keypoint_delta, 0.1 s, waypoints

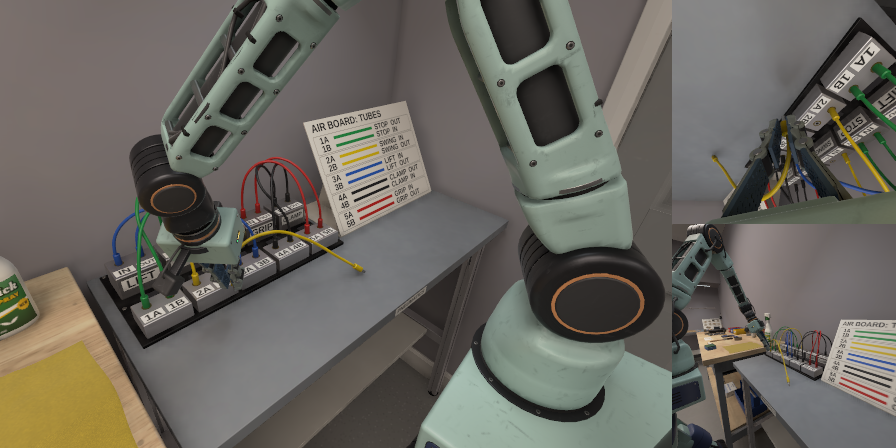R -166 415 488, 3 89 46, -100 1 4, 11. Base. Camera 518, 2 52 85, 100 -4 0

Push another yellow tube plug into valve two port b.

R492498519470501502492500495 B499500500
